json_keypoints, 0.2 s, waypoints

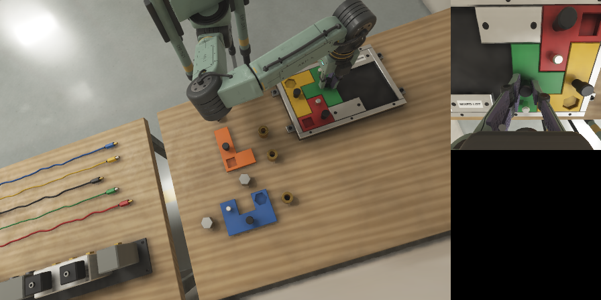R 558 247 49, 0 0 -100, -11 -99 0, 21. Base. Camera 875 -111 769, -33 -3 -94, 38 91 -16
{"arm": {"points": [557.8, 246.9, 168.7, 560.3, 267.1, 48.7, 555.6, 226.8, 48.7]}, "base": [0.0, 0.0, 0.000]}

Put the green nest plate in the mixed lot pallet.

{"arm": {"points": [557.7, 247.1, 167.7, 561.7, 279.6, 47.7, 554.2, 214.3, 47.7]}}
